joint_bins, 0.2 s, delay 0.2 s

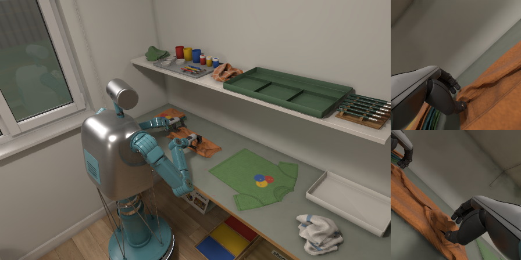R joints 26 28 -45 130 -20 -73 52, 513 -122 859, 52 3 -85, 85 5 52, 30, tips 15 24 124, 21 70 125, 4 70 125. L joints 39 30 -44 111 -8 -66 54, 603 158 839, 46 0 -89, -89 0 -46, 31, tips 15 -24 124, 21 -70 125, 4 -70 126. Torso joints 233. Base. Camera -424 -1249 1875, 54 66 -52, 73 -68 -9

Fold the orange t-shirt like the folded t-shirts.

142 127 137 135 158 106 114 86 128 128 128 128 128 128 128 128 128 139 130 133 139 153 110 115 86 128 128 128 128 128 128 128 128 128 128 128 128 128
